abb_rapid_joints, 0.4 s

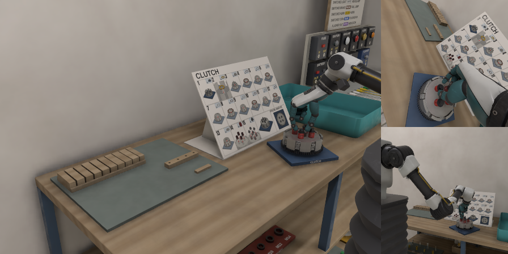R joints 14 33 94 53 -76 -33, 490 -362 101, 0 -2 -100, 82 57 -1, 10, tips 15 29 124, 15 65 125, 6 43 74, -10 40 66, -22 39 60. Torso joints 439. Base. Camera -14 593 512, 68 -63 -37, -68 -73 -1
MoveAbsJ [14.3,33.4,94.0,52.6,-75.9,-32.6], vmax, fine, tool0;
g_MoveTo 9.8;
Set_thumb [14.7,29.2,124.4];
Set_index [15.2,64.8,125.3];
Set_middle [6.4,43.3,73.9];
Set_ring [-10.0,40.1,65.7];
Set_little [-21.5,39.3,59.7];
Set_torso [438.6];
Set_base [0.0,0.0,0.0];

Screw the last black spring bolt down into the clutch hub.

MoveAbsJ [32.9,29.6,69.1,62.9,-101.1,-81.8], vmax, fine, tool0;
Set_thumb [14.7,29.0,124.4];
Set_index [15.0,64.8,125.1];
Set_middle [6.1,43.9,74.2];
Set_ring [-10.0,40.1,65.9];
Set_little [-21.1,39.4,59.0];
Set_base [0.0,0.1,0.0];
